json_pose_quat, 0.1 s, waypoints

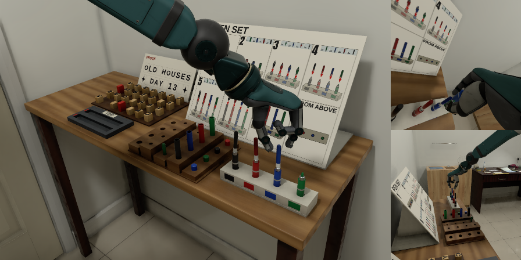R 692 -294 928, 7 -6 -100, 91 -41 9, 11, tips 15 28 125, 15 65 126, 6 43 74. Camera 322 -692 1257, 39 78 -48, 88 -48 -7
{"arm": {"position": [0.692, -0.294, 0.928], "rotation": [0.044, 0.838, 0.543, 0.011], "gripper": 0.011, "thumb": [0.015, 0.028, 0.125], "index": [0.015, 0.065, 0.126], "middle": [0.006, 0.043, 0.074]}}

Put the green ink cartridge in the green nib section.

{"arm": {"position": [0.685, -0.281, 0.946], "rotation": [0.044, 0.841, 0.540, 0.012], "gripper": 0.010, "index": [0.015, 0.065, 0.125]}}
